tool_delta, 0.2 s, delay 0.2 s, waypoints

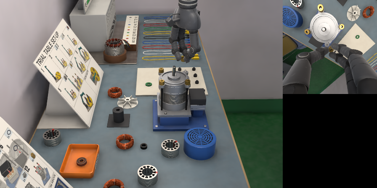R 137 504 1058, -1 100 4, -53 -4 85, 2, tips 0 -14 176, 15 13 179, -15 8 177. Base. Camera 727, -2 53 85, 100 3 0

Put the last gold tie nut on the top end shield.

R504486520501501487498t500505498i500494498m500500500 B500500500
